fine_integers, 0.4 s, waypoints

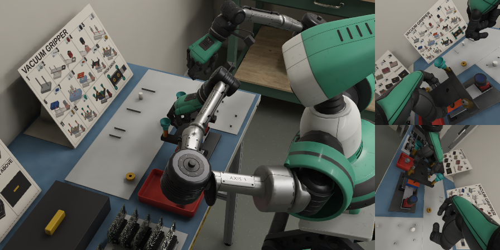R 478 -186 174, 14 -9 -99, 49 87 -1, 9, tips 17 30 107, 17 65 108, 6 43 74, -10 40 66, -21 39 60. L 439 14 148, -1 0 -100, -100 -1 1, 50, tips 15 -13 124, 24 -78 125, 6 -78 125, -10 -41 57, -22 -41 51. Base. Camera 28 1088 1169, 27 -70 -66, -93 -37 0
47808,-18624,17410,7567,28799,-723,935,1739,2954,10662,1747,6455,10809,634,4322,7420,-979,4027,6596,-2135,3886,5961,43926,1428,14816,22320,-22019,-76,5016,1533,-1314,12445,2403,-7824,12527,624,-7836,12548,-957,-4109,5687,-2159,-4108,5137,0,0,0

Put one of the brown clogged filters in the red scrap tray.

47749,-18630,17292,7572,28795,-723,846,1741,2966,10614,1708,6464,10810,624,4364,7345,-961,4049,6549,-2116,3885,5924,43926,1428,15216,22205,-22158,-78,3639,1726,-4279,11755,2265,-6366,12270,603,-6170,12052,-1055,-4226,5570,-2103,-4049,5191,-1,51,0
